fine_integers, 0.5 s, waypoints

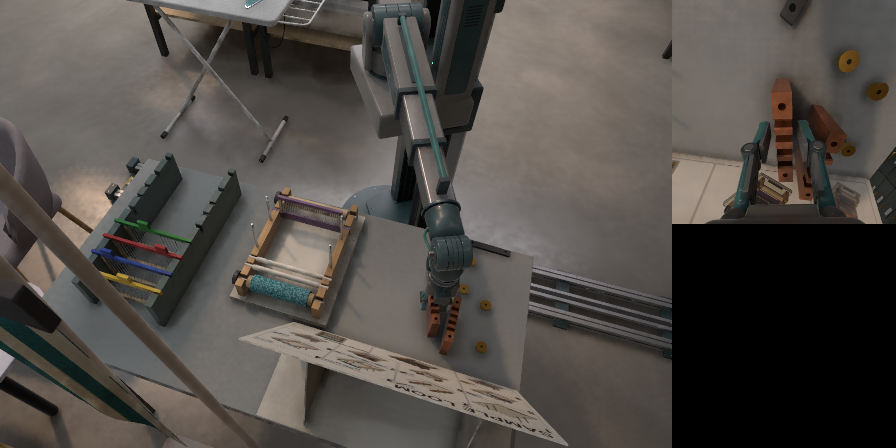R 152 727 62, 0 0 -100, -95 30 0, 34. Base. Camera 491 1188 1109, -13 -58 -81, -97 22 -1
15155,72680,6220,18554,-25306,-25,3430,0,0,0

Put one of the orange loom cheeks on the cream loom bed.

15178,72673,6249,18572,-25352,79,41,23,-18,3
